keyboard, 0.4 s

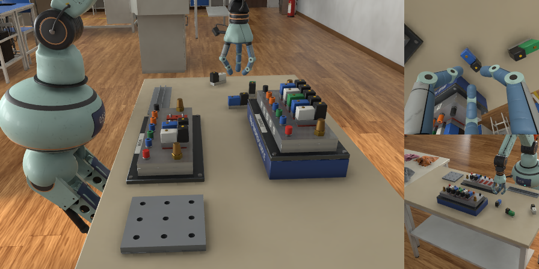R 110 342 1172, -1 100 -3, 93 2 37, 34, tips 0 -25 147, 22 13 146, -22 13 146. Base. Camera 1294, -1 44 90, 100 2 0

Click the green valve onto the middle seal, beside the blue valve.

> d50 f4 w81 e19 j2 x1
